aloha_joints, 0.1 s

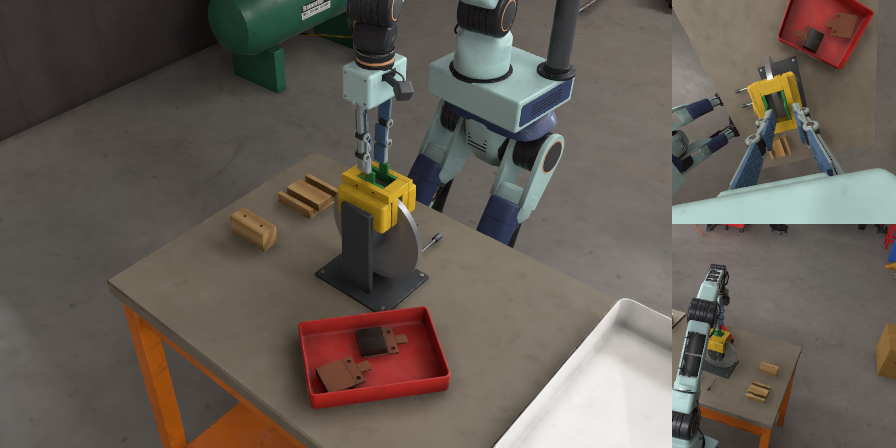R joints -12 37 13 64 -8 80 -70, 588 199 1093, 1 -1 -100, 100 8 1, 31. Torso joints 355. Camera 1369 983 1839, -51 -58 -63, -74 67 -2
[-0.216, 0.637, 0.231, 1.119, -0.147, 1.394, -1.220, 0.23, 0.355]

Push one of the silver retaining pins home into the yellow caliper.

[-0.214, 0.551, 0.217, 1.200, -0.120, 1.406, -1.116, 0.33, 0.355]
